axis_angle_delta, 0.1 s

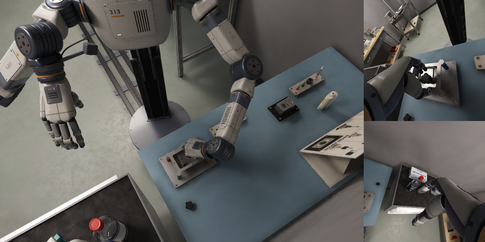R 544 -154 551, 0 0 -100, 100 0 0, 96, tips 15 -12 123, 21 106 124, 4 106 125, -13 107 122, -28 104 102. L 505 165 108, 0 1 -100, 62 78 1, 50, tips 15 -15 124, 24 -79 125, 6 -79 125, -10 -41 60, -22 -40 55. Base. Camera 907 81 1156, -47 4 -88, 15 99 -4

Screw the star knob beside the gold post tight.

right position: 0.0 0.0 0.0
left position: -0.1 0.0 0.0; rotation: -0.01 -0.02 1.00 23.8; gripper: 5.0; thumb: 0.0 0.1 0.0; index: 0.0 0.0 0.0; middle: 0.0 0.0 0.0; ring: 0.0 0.1 0.5; little: 0.1 0.1 0.4
base: 0.0 0.0 0.0
